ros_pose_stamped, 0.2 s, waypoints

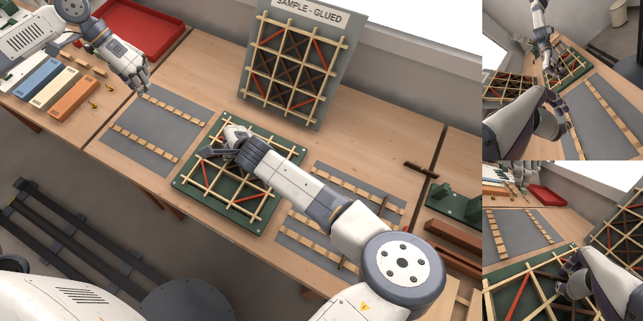R 547 73 31, -15 30 -94, 81 58 6, 5, tips 15 32 124, 15 61 126, 7 43 72, -9 40 64, -21 38 57. L 550 349 138, 0 0 -100, -2 100 0, 17, tips 15 -31 124, 24 -62 125, 6 -62 125, -10 -40 66, -21 -39 59. Camera 262 -197 740, 36 27 -89, 52 -85 -5
right_pose: {position: {x: 0.5471, y: 0.0729, z: 0.0306}, orientation: {x: -0.447, y: -0.879, z: -0.100, w: 0.134}}
right_gripper: {position: 0.0048}
right_thumb: {thumb_x: 0.0148, thumb_y: 0.0321, thumb_z: 0.1243}
right_index: {index_x: 0.0155, index_y: 0.0613, index_z: 0.1257}
right_middle: {middle_x: 0.0065, middle_y: 0.0425, middle_z: 0.0720}
right_ring: {ring_x: -0.0094, ring_y: 0.0399, ring_z: 0.0643}
right_little: {little_x: -0.0211, little_y: 0.0383, little_z: 0.0573}
left_pose: {position: {x: 0.5501, y: 0.3486, z: 0.1385}, orientation: {x: 0.008, y: -1.000, z: 0.002, w: 0.000}}
left_gripper: {position: 0.0165}
left_thumb: {thumb_x: 0.0149, thumb_y: -0.0308, thumb_z: 0.1243}
left_index: {index_x: 0.0238, index_y: -0.0622, index_z: 0.1252}
left_middle: {middle_x: 0.0065, middle_y: -0.0624, middle_z: 0.1247}
left_ring: {ring_x: -0.0100, ring_y: -0.0399, ring_z: 0.0664}
left_little: {little_x: -0.0215, little_y: -0.0392, little_z: 0.0594}

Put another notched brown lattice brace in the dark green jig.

right_pose: {position: {x: 0.5481, y: 0.0723, z: 0.0367}, orientation: {x: -0.447, y: -0.879, z: -0.100, w: 0.134}}
right_gripper: {position: 0.0055}
right_thumb: {thumb_x: 0.0153, thumb_y: 0.0312, thumb_z: 0.1244}
right_index: {index_x: 0.0152, index_y: 0.0613, index_z: 0.1258}
right_middle: {middle_x: 0.0065, middle_y: 0.0431, middle_z: 0.0740}
right_ring: {ring_x: -0.0094, ring_y: 0.0399, ring_z: 0.0655}
right_little: {little_x: -0.0210, little_y: 0.0384, little_z: 0.0586}
left_pose: {position: {x: 0.5502, y: 0.3485, z: 0.1384}, orientation: {x: 0.008, y: -1.000, z: 0.002, w: 0.001}}
left_gripper: {position: 0.0164}
left_thumb: {thumb_x: 0.0148, thumb_y: -0.0309, thumb_z: 0.1243}
left_index: {index_x: 0.0239, index_y: -0.0626, index_z: 0.1254}
left_middle: {middle_x: 0.0065, middle_y: -0.0623, middle_z: 0.1248}
left_little: {little_x: -0.0211, little_y: -0.0391, little_z: 0.0590}
